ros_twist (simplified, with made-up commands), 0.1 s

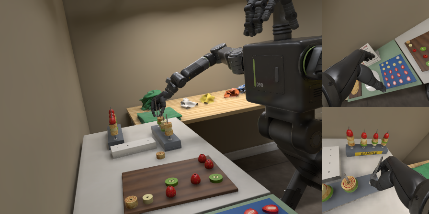R 337 -544 109, 31 27 -91, 71 -71 3, 9, tips 15 30 124, 16 64 125, 6 45 63, -10 43 56, -22 42 51. L 360 326 485, 0 0 -100, -100 1 0, 96, tips 15 12 123, 21 -106 124, 4 -106 125, -13 -107 122, -28 -104 102. Base. Camera 785 761 480, -33 -91 -23, -92 37 -13

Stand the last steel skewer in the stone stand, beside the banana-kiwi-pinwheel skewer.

right_twist: {linear: {x: 0.000, y: 0.003, z: -0.024}, angular: {x: -0.04, y: -0.01, z: 0.00}}
right_gripper: {position: 0.000}
right_thumb: {thumb_x: 0.000, thumb_y: 0.000, thumb_z: 0.000}
right_index: {index_x: 0.000, index_y: 0.000, index_z: 0.000}
right_middle: {middle_x: 0.000, middle_y: 0.000, middle_z: 0.000}
right_ring: {ring_x: 0.000, ring_y: 0.000, ring_z: 0.000}
right_little: {little_x: 0.000, little_y: 0.000, little_z: 0.000}
left_twist: {linear: {x: 0.000, y: 0.000, z: 0.000}, angular: {x: 0.00, y: 0.00, z: 0.00}}
left_gripper: {position: 0.096}
left_thumb: {thumb_x: 0.000, thumb_y: 0.000, thumb_z: 0.000}
left_index: {index_x: 0.000, index_y: 0.000, index_z: 0.000}
left_middle: {middle_x: 0.000, middle_y: 0.000, middle_z: 0.000}
left_ring: {ring_x: 0.000, ring_y: 0.000, ring_z: 0.000}
left_little: {little_x: 0.000, little_y: 0.000, little_z: 0.000}
cmd_vel: {linear: {x: 0.000, y: 0.000}, angular: {z: 0.00}}
